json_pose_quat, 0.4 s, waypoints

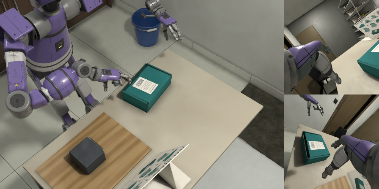R 404 31 1006, 12 18 -98, 55 81 22, 96, tips 15 -12 123, 24 103 125, 6 106 126, -10 40 66. L 403 456 1003, 57 -15 -81, -78 20 -59, 96, tips 15 12 123, 24 -106 124, 6 -106 125, -10 -40 66. Base. Camera 1214 -665 2246, -43 46 -78, 75 66 -3
{"right": {"position": [0.404, 0.031, 1.006], "rotation": [0.032, 0.293, 0.949, 0.107], "gripper": 0.096, "thumb": [0.015, -0.012, 0.123], "index": [0.024, 0.103, 0.125], "middle": [0.006, 0.106, 0.126], "ring": [-0.010, 0.040, 0.066]}, "left": {"position": [0.403, 0.456, 1.003], "rotation": [0.190, -0.582, 0.752, -0.245], "gripper": 0.096, "thumb": [0.015, 0.012, 0.123], "index": [0.024, -0.106, 0.124], "middle": [0.006, -0.106, 0.125], "ring": [-0.010, -0.040, 0.066]}, "base": [0.000, 0.000, 0.000]}

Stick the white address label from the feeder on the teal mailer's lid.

{"right": {"position": [0.406, -0.009, 1.020], "rotation": [0.043, 0.342, 0.932, 0.115], "index": [0.024, 0.105, 0.124], "middle": [0.006, 0.105, 0.126]}, "left": {"position": [0.402, 0.457, 1.003], "rotation": [0.189, -0.582, 0.753, -0.244], "thumb": [0.015, 0.013, 0.123]}}
